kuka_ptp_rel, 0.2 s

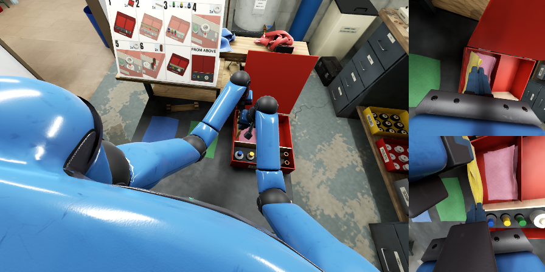R joints -26 26 89 10 -100 13, 559 60 157, 15 26 -95, 29 -93 -21, 3. L joints -10 32 79 5 -95 -150, 664 96 158, 26 -14 -95, 29 -93 22, 3. Torso joints 716. Base. Head 26 60. Camera 90 29 825, 45 22 -87, 44 -90 0

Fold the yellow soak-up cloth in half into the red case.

R: PTP_REL {A1 -0.30, A2 -0.81, A3 -1.97, A4 -0.13, A5 2.80, A6 -0.19}
R: GRIP(3.2)
L: PTP_REL {A1 0.13, A2 -1.02, A3 -1.28, A4 -0.38, A5 2.41, A6 -0.43}
L: GRIP(1.7)
